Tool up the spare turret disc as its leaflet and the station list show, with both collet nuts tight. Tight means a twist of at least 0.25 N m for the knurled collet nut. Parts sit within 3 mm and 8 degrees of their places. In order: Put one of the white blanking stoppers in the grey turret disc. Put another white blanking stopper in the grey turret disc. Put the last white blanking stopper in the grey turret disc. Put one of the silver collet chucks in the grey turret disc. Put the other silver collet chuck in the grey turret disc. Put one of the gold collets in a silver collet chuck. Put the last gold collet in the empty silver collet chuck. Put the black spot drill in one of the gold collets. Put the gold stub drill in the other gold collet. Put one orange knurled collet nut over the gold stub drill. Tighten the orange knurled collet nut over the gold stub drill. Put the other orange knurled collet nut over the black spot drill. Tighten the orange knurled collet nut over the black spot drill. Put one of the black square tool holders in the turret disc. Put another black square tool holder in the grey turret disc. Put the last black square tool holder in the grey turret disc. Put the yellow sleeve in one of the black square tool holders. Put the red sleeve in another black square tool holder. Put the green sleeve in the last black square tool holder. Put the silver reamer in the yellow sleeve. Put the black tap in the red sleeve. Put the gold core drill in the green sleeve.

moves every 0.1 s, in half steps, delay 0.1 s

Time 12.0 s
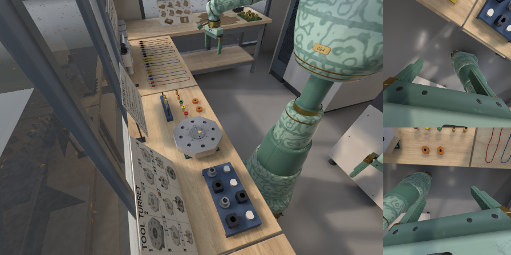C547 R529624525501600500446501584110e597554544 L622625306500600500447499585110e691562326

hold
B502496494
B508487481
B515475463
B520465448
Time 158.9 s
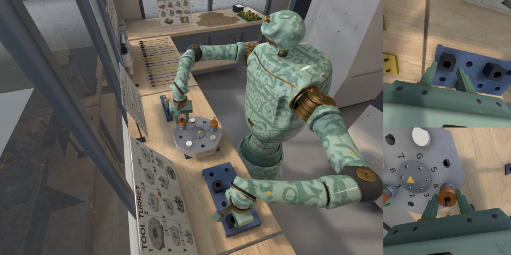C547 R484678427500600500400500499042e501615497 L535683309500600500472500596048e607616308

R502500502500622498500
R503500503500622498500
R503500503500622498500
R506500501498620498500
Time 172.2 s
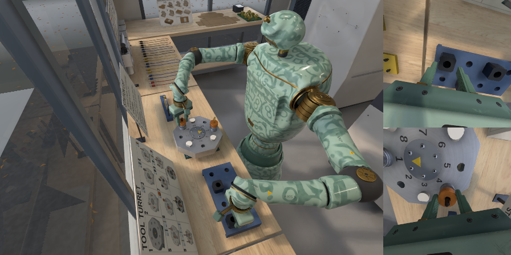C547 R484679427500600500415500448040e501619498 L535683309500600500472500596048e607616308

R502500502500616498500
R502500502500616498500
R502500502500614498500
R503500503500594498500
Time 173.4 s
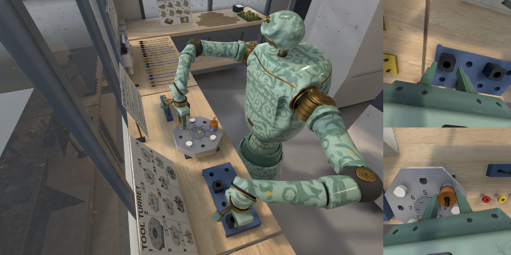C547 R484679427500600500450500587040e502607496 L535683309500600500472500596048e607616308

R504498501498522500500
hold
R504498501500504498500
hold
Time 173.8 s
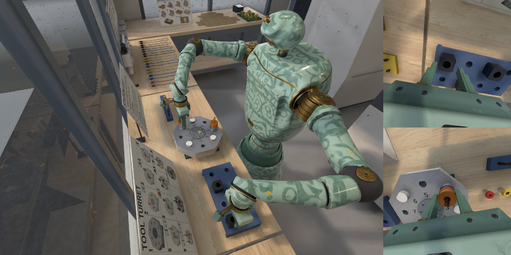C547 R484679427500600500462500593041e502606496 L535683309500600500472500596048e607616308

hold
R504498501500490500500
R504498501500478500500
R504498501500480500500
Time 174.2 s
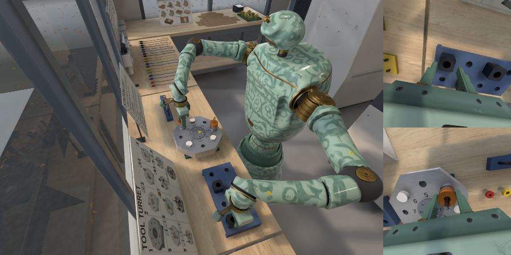C547 R484679427500600500461500592041e502606496 L535683309500600500472500596048e607616308

hold
hold
L502498500500498500509
hold
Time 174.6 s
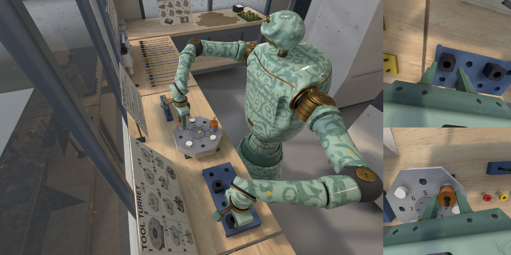C547 R484679427500600500454500589040e502606496 L535683309500600500472500596048e607616308

L502498500500500500500
hold
L500502502
L500516500
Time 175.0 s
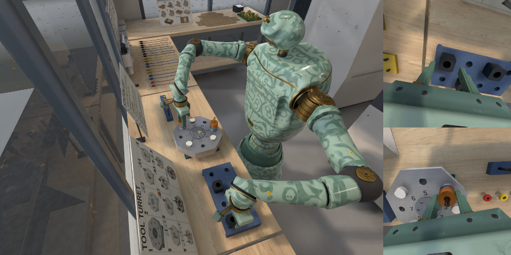C547 R484679427500600500454500589040e502606496 L535683309500600500472500596057e607616308

L500532498
L502538498
L502532500
L502518500
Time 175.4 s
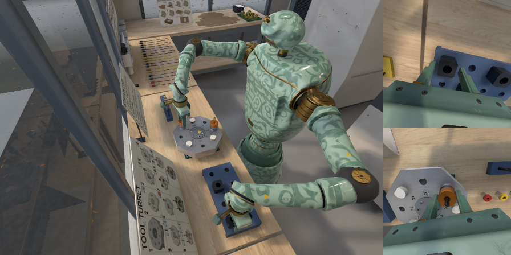C547 R484679427500600500454500589040e502606496 L535690308501600500472500596057e606618308

hold
hold
hold
R504498501500498500512 L500498500500500500460
L500498500500500500460
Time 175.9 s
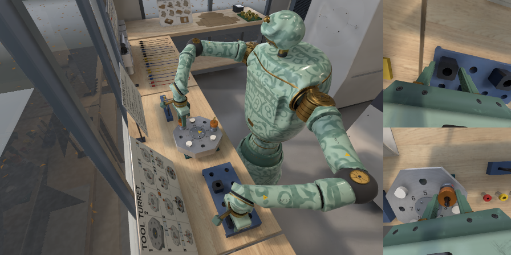C547 R484679427500600500454500589040e502606496 L535692308500600500472500596057e606619308

L502498502500500500460
L502498502500500500490
R500484500 L502486500500500500490
R500458500 L502462500500500500490
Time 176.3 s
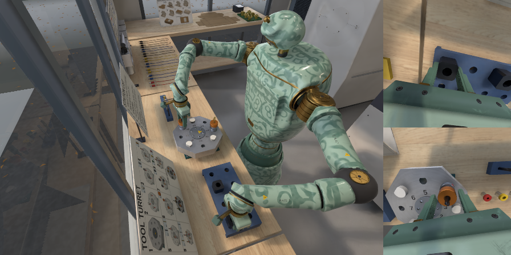C547 R484679427500600500453500588052e502606496 L535692308500600500472500596042e606619308

R500434516500492500500 L498432508500504502500
R502422544500478500500 L495408521500510500500
R502444574500462500500 L487412548500522500500
R500490600500448500500 L478432581500538500500
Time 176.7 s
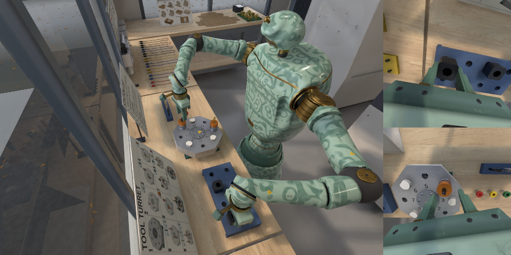C547 R484667431500600500447500585052e503600501 L535680310500600499475501597042e607616308

R497532612500442500500 L471458600500550500500e459476507
R497550612502442500500 L470474608500556498500
R498556610502442500500 L469482610500558498500
R500558609502442500500 L471484612500558500500
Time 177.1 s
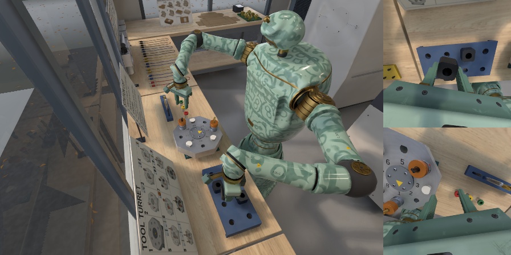C547 R483670453500600499418500557052e505606523 L529670329500600499508501600042e599611310

R501562607502444500500 L471484612502558500500
R500566600502448500500 L471486612502558500500
R498568580502458500500 L471486610500558500500
R499562551502472500500 L471486610500556500500
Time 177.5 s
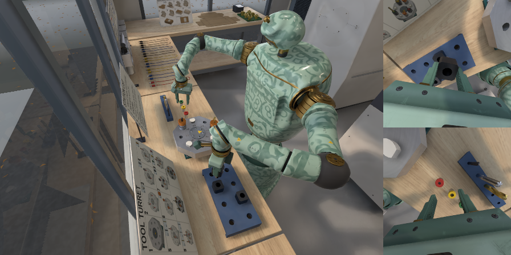C547 R483683475500600499402500519052e512617542 L523668352501600500549500587042e584609314

R501544525502486500500 L471486610502556500500
R502520509 L469488610502556500500
R502504502 L470492608500556500500
L472500606500556500500
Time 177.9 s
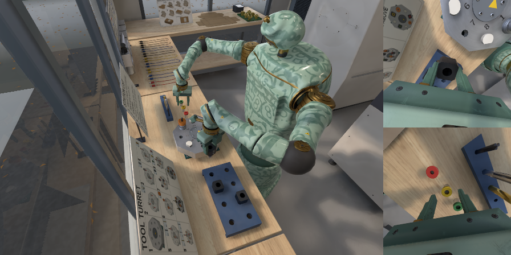C547 R483693482500600500400500505052e515623546 L516666376501600499581500559042e567608325

L478512589502546502500
L485528556502530502500
L494528527502514500500
L498514510
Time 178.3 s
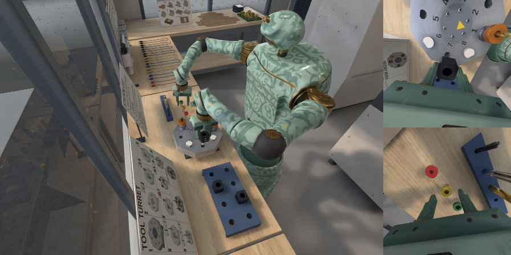C547 R483693483500600500400500506052e515623546 L511669394501600499596500530042e554611336

hold
L500496498500500502500
hold
hold
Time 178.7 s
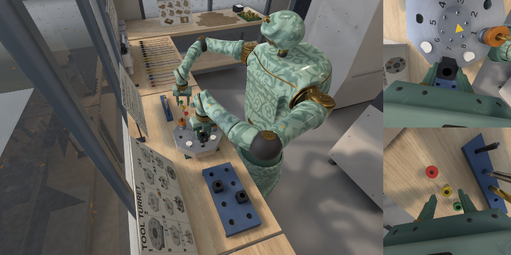C547 R483693482500600500400500506052e515623546 L511671395500600500596500528042e554613337

L501502496
L501508494
L503512497
L502514498
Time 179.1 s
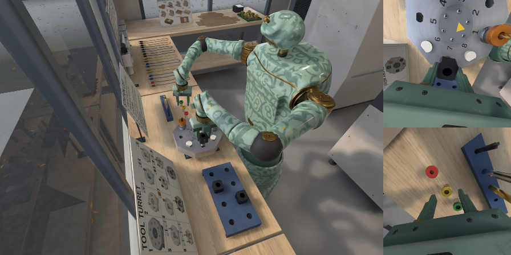C547 R483693482500600500400500506052e515623546 L511672395500600500596500528042e554614337

L502518500
L500524498
L500528498500498500500
L500524498
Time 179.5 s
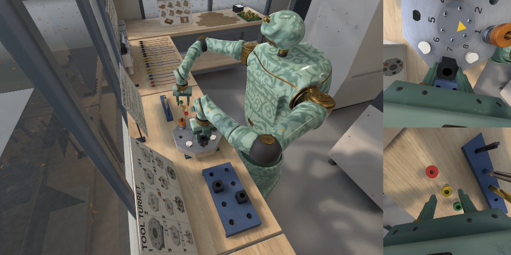C547 R483693482500600500400500506052e515623546 L511677395500600500596500528042e554617336

L500524498
L500524498
L501514496
L501504496
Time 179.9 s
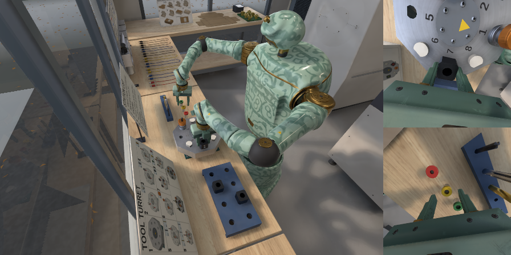C547 R483693482500600500400500506052e515623546 L511683395500600500596500528042e554621337

hold
hold
L501502496500500500510
hold
hold
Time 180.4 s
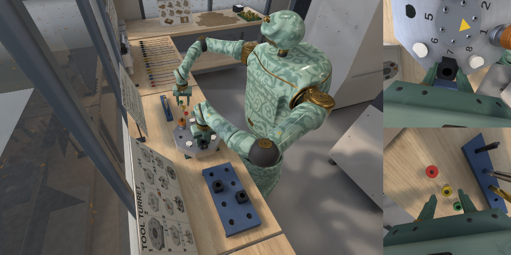C547 R483693483500600500400500506052e515623546 L511683395500600500596500528046e554621336

L502500500
L502486500
L502464500
L512454482500486500500
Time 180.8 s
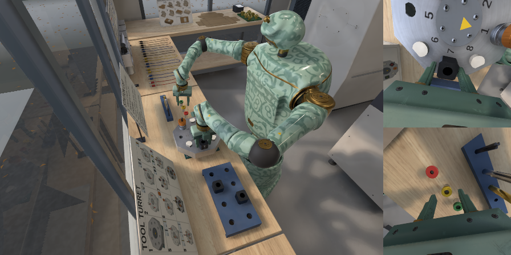C547 R483693482500600500400500506052e515623546 L511683394500600500596500528052e554621336

L532460450500464500500
L549476421500446500500
L556492408500436500500
L556502404500430498500
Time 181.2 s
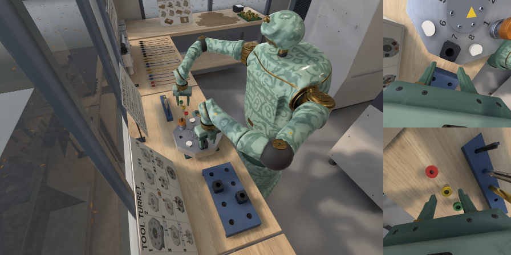C547 R483693482500600500400500506052e515623546 L517675385499600500587500550052e562614328

L556506404500430498500
L558508405498432498500
L559510403498432498500
L559510403500430498500
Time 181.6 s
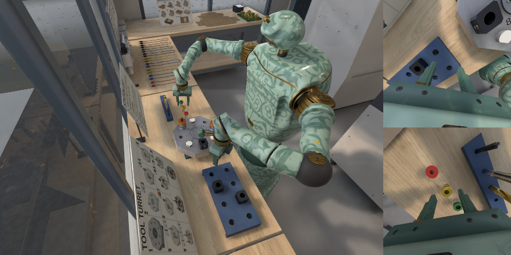C547 R483693482500600500400500506052e515623546 L528676365499600500552500586052e581612315

L559510403500430500500
L558512406498432500500
L558514408498434498500
L549518421498444498500
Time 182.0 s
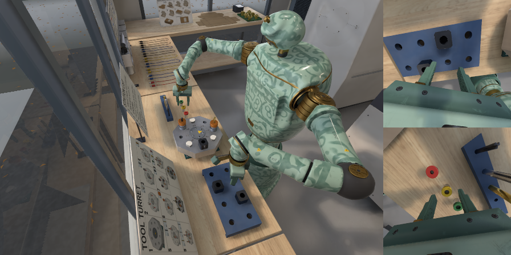C547 R483693482500600500400500506052e515623546 L541678345499600500504500600052e604615309

L533526444498460498500
L520524468500476500500
hold
hold
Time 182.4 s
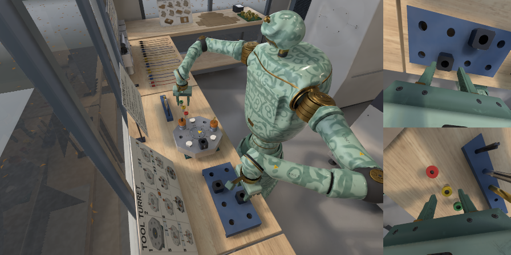C547 R483693482500600500400500506052e515623546 L548683332500600500472500596052e616617308

hold
hold
L500516498498500498505
L501534496
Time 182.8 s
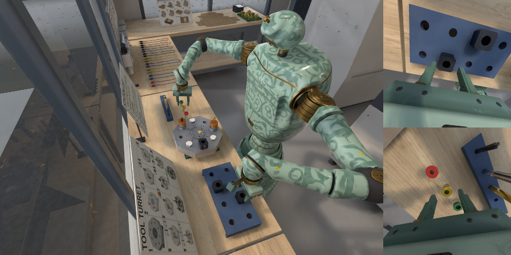C547 R483693482500600500400500506052e515623546 L548683332500600500472500596052e616618308

L500540498
L500534500
L500520500
hold
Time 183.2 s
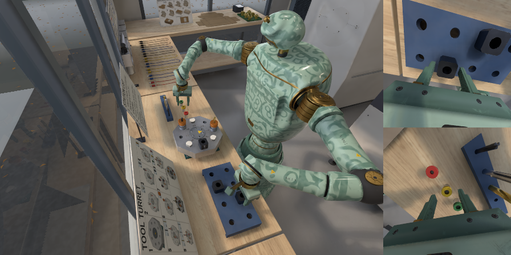C547 R483693482500600500400500506052e515623546 L548691331501600500472500596057e614619308

hold
L502498500
L502498500500500502460
L500498500500500502460
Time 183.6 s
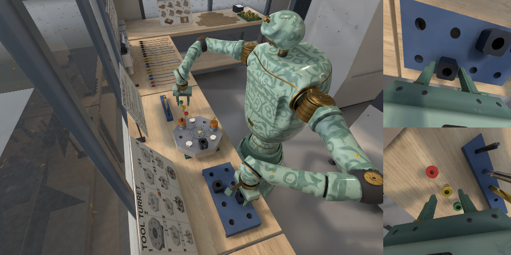C547 R483693482500600500400500506052e515623546 L548692331501600500472500596057e614619308

L500500500500500500460
L500500500500500500490
L500496500500500500490
L500474500500500500490
L500446502500502500500
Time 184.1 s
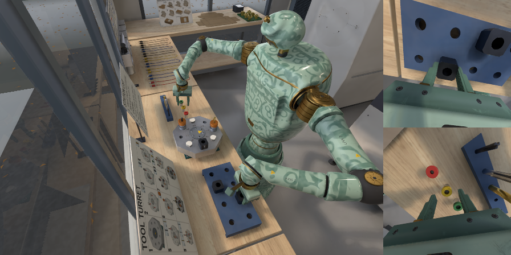C547 R483693482500600500400500506052e515623546 L548692331500600500472500596042e615619308

L491418512500514500500
L479404528500528500500e475468501
L460420550502552500500
L447448564500570500500
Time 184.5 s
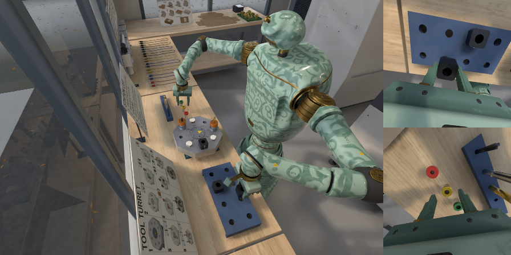C547 R483693482500600500400500506052e515623546 L546677334500600500481500598042e613616308

L441470571500578500500
L443478573500580502500
L443482571502582502500
L443484571502580500500
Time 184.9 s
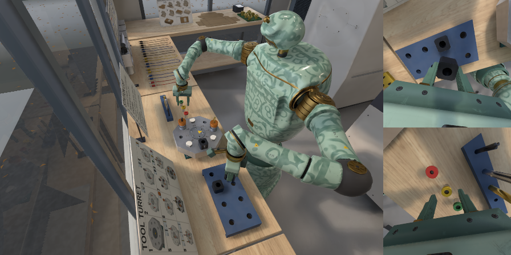C547 R483693482500600500400500506052e515623546 L534670348500600499535501593042e596611310

L443486571500580500500
L443486573500580502500
L443484573500580502500
L443486571500580502500
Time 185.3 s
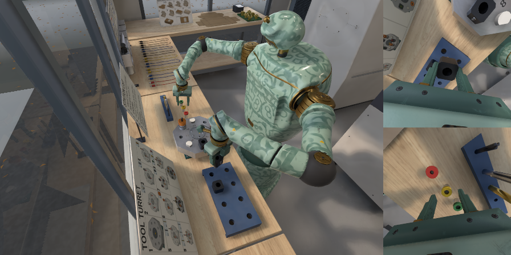C547 R483693482500600500400500506052e515623546 L522667363501600500582500557042e578611317

L441486571500580502500
L441486571502580502500
L443486571502580502500
L443486571500580502500
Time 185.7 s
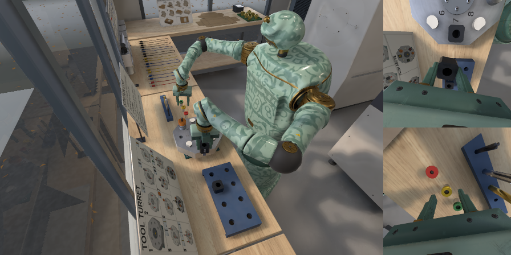C547 R483693482500600500400500506052e515623546 L509665378501600500600499502042e562613328

L443484571500580502500
L443484571500580502500
L443490569500580502500
L443494569500580502500
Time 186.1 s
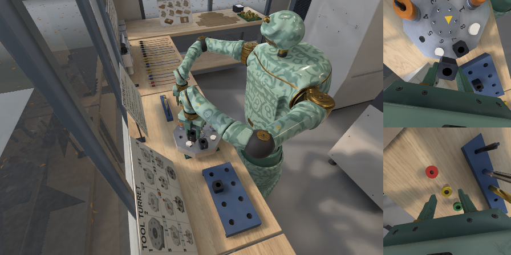C547 R483693482500600500400500506052e515623546 L497663393501600500584499445042e549616343

L443506569502578502500
L449520564502574502500
L463538545500552502500
L481544522500528502500
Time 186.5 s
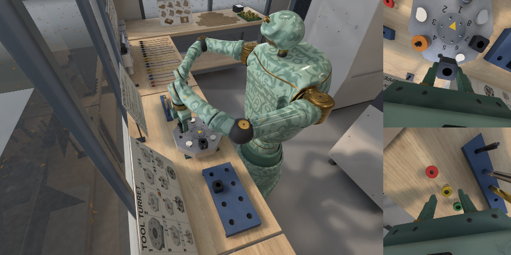C547 R483693482500600500400500506052e515623546 L485665408501600500540500408042e540622362

L494528507500512502500
L500508500
hold
hold
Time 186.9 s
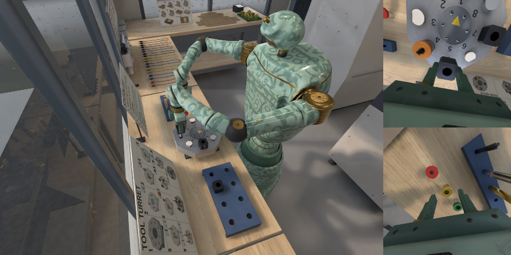C547 R483693482500600500400500506052e515623546 L482671411500600500528500404042e539627367

L498500498500498500500
L497506497500498498500
L498510498
L500514500
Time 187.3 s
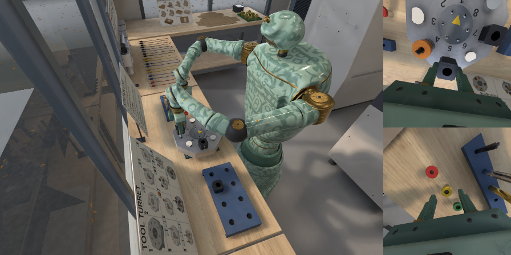C547 R483693482500600500400500506052e515623546 L482672410501600500528500404042e539628367

L502518500
L500524500
L500528500
L500524500
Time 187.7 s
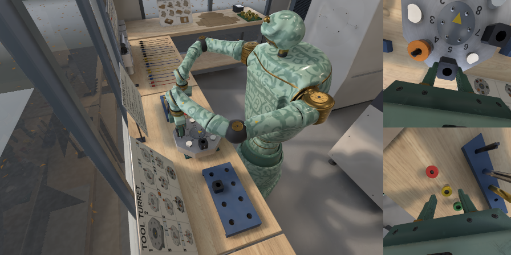C547 R483693482500600500400500506052e515623546 L482677410501600500528500404042e539631368

L500524500
L500522498
L500514498
hold
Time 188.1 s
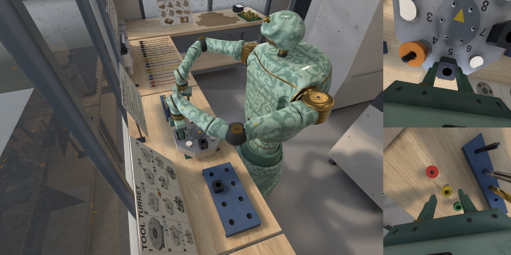C547 R483693482500600500400500506052e515623546 L482683410501600500528500404042e540634368

hold
L500504500500500500510
hold
L500504500
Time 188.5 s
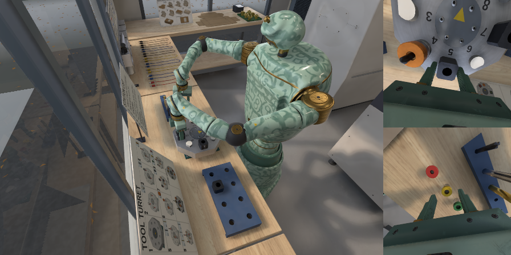C547 R483693482500600500400500506052e515623546 L482684410500600500528500404052e540634368

hold
L502484498
L502460498
L515450477
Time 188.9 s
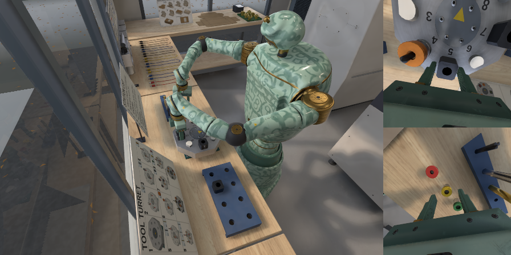C547 R483693482500600500400500506052e515623546 L482682410501600500529500404052e540634368

L537460443
L555478412
L564494400
L568504398
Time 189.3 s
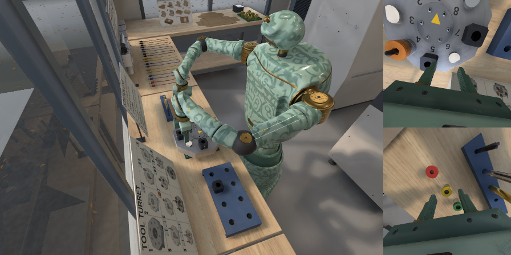C547 R483693482500600500400500506052e515623546 L490675397500600500528500404052e544631354

L568508400
L566508400
L566510398500500498500
L568510398
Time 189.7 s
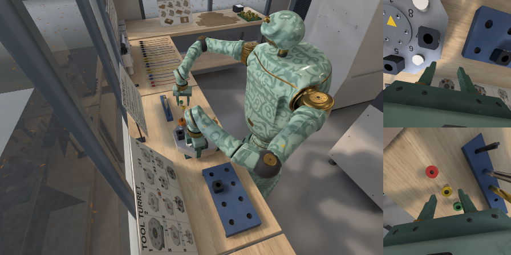C547 R483693482500600500400500506052e515623546 L503676376500600500528500404052e558632333

L568510398
L566512400
L565514402
L556518414
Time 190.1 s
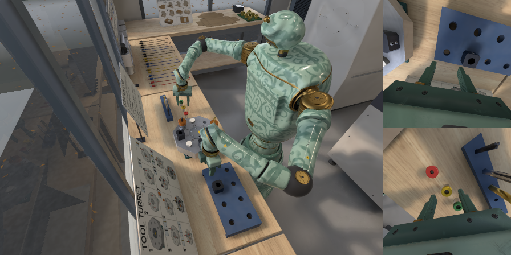C547 R483693482500600500400500506052e515623546 L517679355500600500528501404052e577634319

L541524437498500500500
L524524464
hold
hold
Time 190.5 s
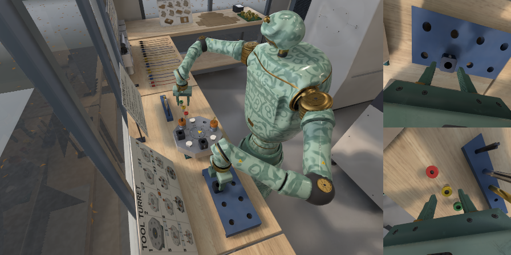C547 R483693482500600500400500506052e515623546 L525683343500600500528500404052e590635313

hold
hold
L500516498500500500505
L500534498
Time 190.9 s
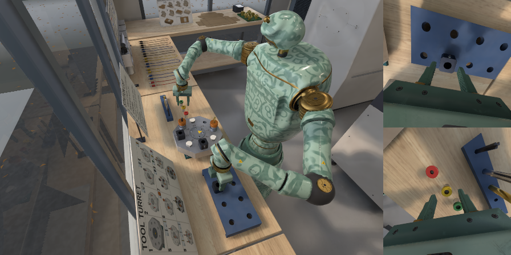C547 R483693482500600500400500506052e515623546 L525684343500600500528500404052e591635313

L500540498
L500534500
L500520500
hold
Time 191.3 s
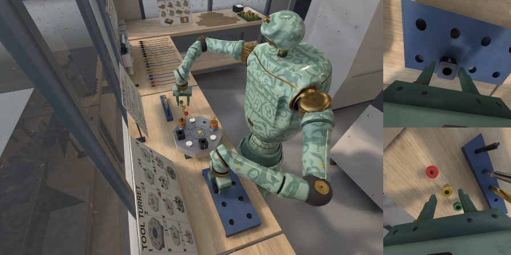C547 R483693482500600500400500506052e515623546 L525691343500600500528500404057e591639314

hold
L502498500
L502498500500500500460
L502498500500500500460
L500498500500500500460
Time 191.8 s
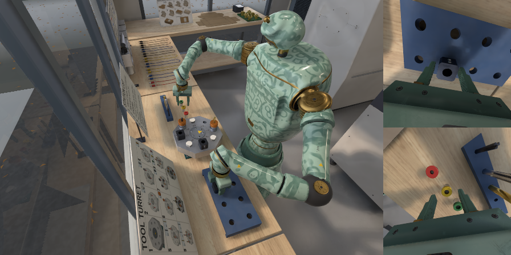C547 R483693482500600500400500506052e515623546 L525692343500600500528500404042e591639314

L500498500500500500490
L500494500500500502490
L500474500500500502490
L501446504
L500418516500496500500
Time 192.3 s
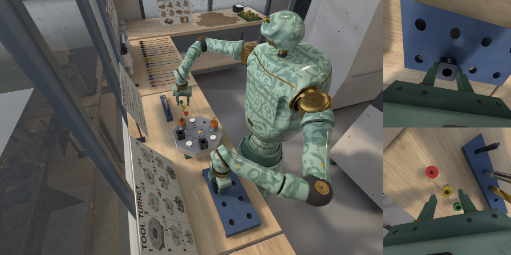C547 R483693482500600500400500506052e515623546 L525690343500600500528500404042e591638314

L497402532500492500500
L493412568502486498500
L490434592500480498500
L490454608500476500500
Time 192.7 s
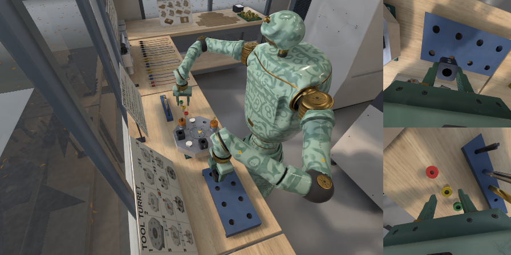C547 R483693482500600500400500506052e515623546 L524673350500600500534500406042e586629314

L489462614502474500500
L490468617502472500500
L490470617502472500500
L491470615502474500500
